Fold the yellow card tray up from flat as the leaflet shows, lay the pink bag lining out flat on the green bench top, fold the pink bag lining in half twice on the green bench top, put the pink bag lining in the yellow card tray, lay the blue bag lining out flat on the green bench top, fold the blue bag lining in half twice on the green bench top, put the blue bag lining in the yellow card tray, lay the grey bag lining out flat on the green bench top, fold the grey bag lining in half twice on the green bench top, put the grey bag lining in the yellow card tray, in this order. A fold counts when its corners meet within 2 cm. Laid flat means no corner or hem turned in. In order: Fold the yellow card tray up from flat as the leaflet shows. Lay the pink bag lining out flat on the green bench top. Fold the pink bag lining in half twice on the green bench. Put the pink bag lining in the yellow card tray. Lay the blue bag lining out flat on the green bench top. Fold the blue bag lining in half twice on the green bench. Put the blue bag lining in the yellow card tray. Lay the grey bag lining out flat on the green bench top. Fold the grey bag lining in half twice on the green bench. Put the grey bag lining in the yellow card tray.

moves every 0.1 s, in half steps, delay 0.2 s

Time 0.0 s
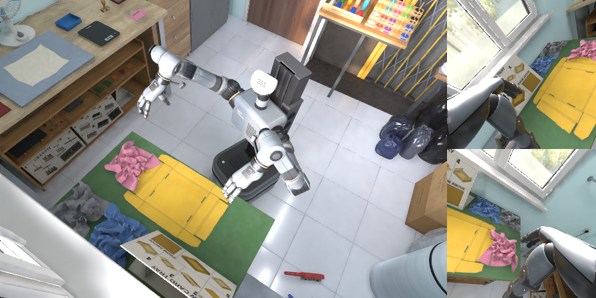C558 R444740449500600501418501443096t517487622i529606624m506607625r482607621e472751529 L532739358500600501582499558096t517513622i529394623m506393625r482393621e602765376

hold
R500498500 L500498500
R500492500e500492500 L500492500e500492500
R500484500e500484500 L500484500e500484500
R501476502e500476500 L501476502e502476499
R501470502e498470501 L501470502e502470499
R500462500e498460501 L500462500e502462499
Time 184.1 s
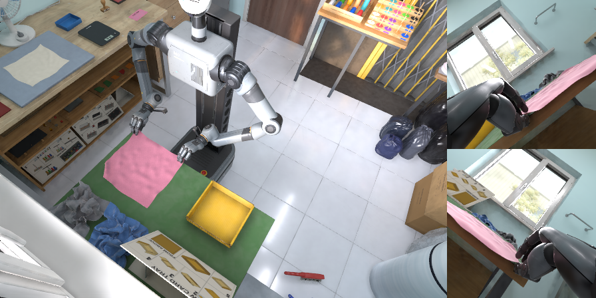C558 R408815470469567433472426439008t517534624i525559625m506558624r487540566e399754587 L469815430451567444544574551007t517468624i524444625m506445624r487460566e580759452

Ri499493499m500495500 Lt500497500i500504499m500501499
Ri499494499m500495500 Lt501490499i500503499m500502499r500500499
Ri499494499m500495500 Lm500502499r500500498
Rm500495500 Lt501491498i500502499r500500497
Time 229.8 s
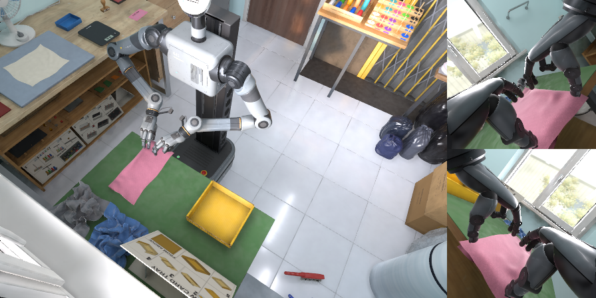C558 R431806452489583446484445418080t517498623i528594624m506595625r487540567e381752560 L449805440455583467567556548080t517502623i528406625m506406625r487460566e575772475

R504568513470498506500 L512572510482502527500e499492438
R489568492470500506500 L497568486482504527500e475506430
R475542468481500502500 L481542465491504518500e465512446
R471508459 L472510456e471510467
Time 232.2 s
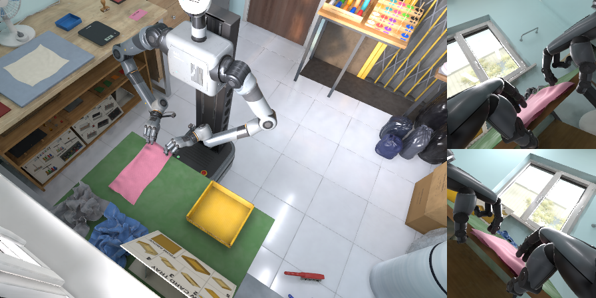C558 R429814456486567427487426434043t517506624i525565624m506566624r487540567e384756562 L453815440439567457554575538050t517503624i525436625m506436625r487460566e577768465

Rt500508500r500500501 Lt500492499
Rt500514500i500498500m500497500 Lt500490500
Rt500515500 Lt500489500
Rt500514500 Lt500487500
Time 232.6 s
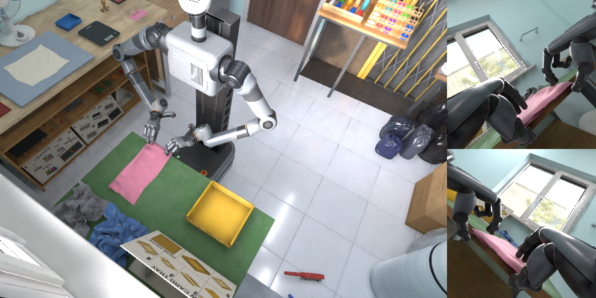C558 R429815456486567427487426434028t517517624i525561625m506562625r487540567e384756562 L453815440439567457554575538036t517492624i525440625m506440625r487460566e577768465

Rt500513500i500499500 Lt500485500
Rt500506499i500495499m500495499r500500499 Lt500484500
Rt501511496i499490498m500490497r500500497 Lt500485500
Rt502516494i499487496m500487495 Lt500495499i500504499m500504499
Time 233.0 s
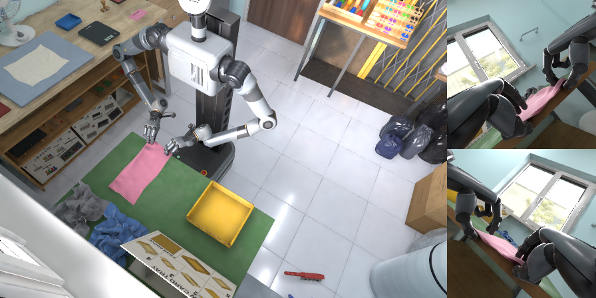C558 R429815456486567427487426434011t517532624i525559625m506559625r487540567e384756562 L453815440439567457554575538020t517477624i525440625m506440625r487460566e577768465

Rr500500497 Lt500494498i499507499m500507499r500499498
Ri499491497m500493497r500500497 Lt500494498i499508499m500507499
Rt501511497i499492498m500495499r500500497 Lr500500497
Rt501510497m500496499r500500497 Lm500503499r500500498
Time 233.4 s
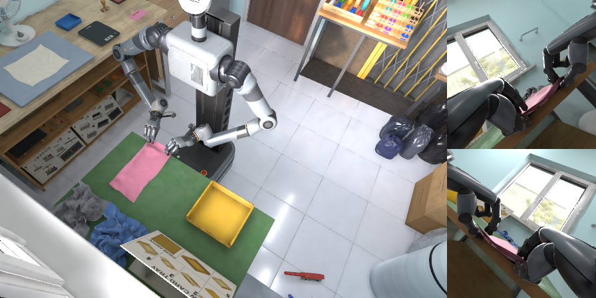C558 R430814456486567427487426434000t518535622i524553624m506550622r487540563e384756562 L453815440439567457555574538007t517470623i524447624m506447624r487459565e577768465

Rt501512496i499491497m500494498r500500497 Lt500494499i500502500
Rt501515495i499490496m500493497 Li500502500m500502500
Rr500501497 Lt500494499m500502500
Rt501516494i499490496m500493497 Li500502500m500502500
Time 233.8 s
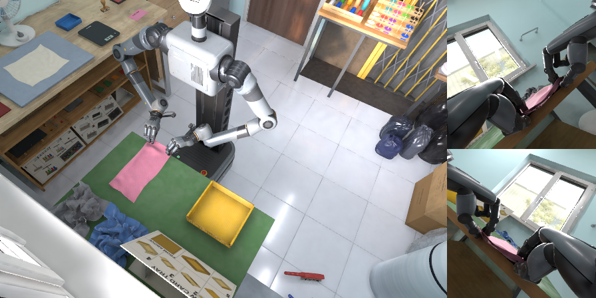C558 R430814456486567427487426434000t517535622i524552624m506549623r487540559e384756562 L453815440439567457555574539003t517469623i524450624m506449623r487459563e577768465

Lt500493499i500502500m500502500
Rr500501499 Lm500502500
Li500503499
Rt501517494i499489496m500493497r500501499 Lt500492498i500503499m500502499
Rr500501499 Li500504499m500502499
hold
Rm500493497
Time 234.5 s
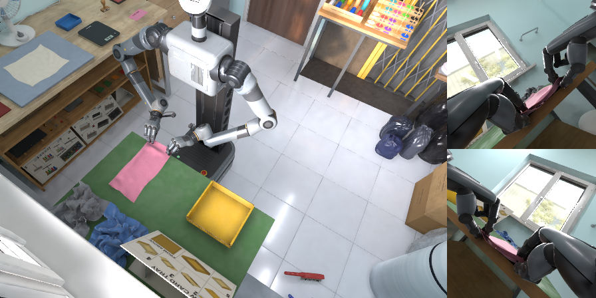C558 R430814456486567427487426435000t517535623i524552624m506549623r487542557e384756562 L453815441439567457555574539001t517468624i524451624m506451624r487459563e577768465

Rt502518494i499489496 Lt500491498m500502500
R496500497 L497496495502500499500m500503500
R492480488512500497500m500492497 L491476486507500492500i500503499
R485458478521500492500t502519494i499489496 L484454477513500485500t500490498i500503499m500503499
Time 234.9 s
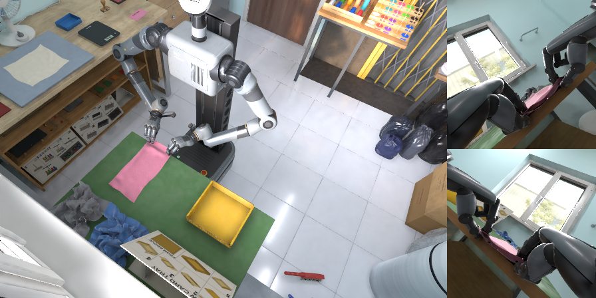C558 R430814456486567427487425435000t517534623i524551625m506548623r486543556e384756562 L453815441439567458555574539001t517469624i524452624m506452624r487459563e578768465

R476446465523500487500t501517495i499491497m500494497 L477444462520498486500t500488497i500503499
R474454459523500482500 L473446453524498490500t500487497i500502499m500502499e480522541
R469454455521502479500t501512497i499493498m500496498 L473450453527498491500t501487497r500500499
R468450453522502476500t501511497m500496499e471462476 L472448451531498490500t501486496i500505498m500504498
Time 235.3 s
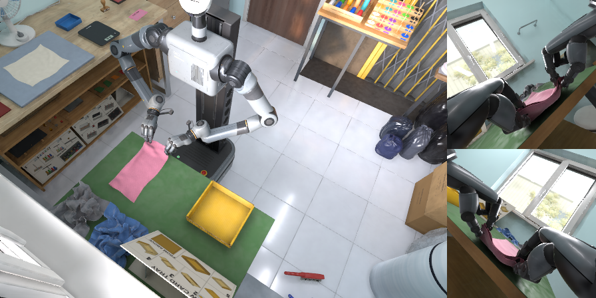C558 R426806451491577437482436425000t517534624i524550625m506548624r486543556e380750562 L450807435446577466561564547000t517469624i523453624m506453624r487459563e577770473

R469450450521502474500t501513496m500495498e468456467 L469452450532500489500t501486496r500500498e471488390
R468454449521502474500t501516495i499493497m500493497 L469458450532498489500t501485496i499507498m500505498r500499498e465480392
R464458449524504475500t502518494i499492496m500493496 L467460450533496491500t501484495m500505497
R465462450524506475500t502520494i499491497m500492496 L467462450533494491500t501483495i499508497m500506497
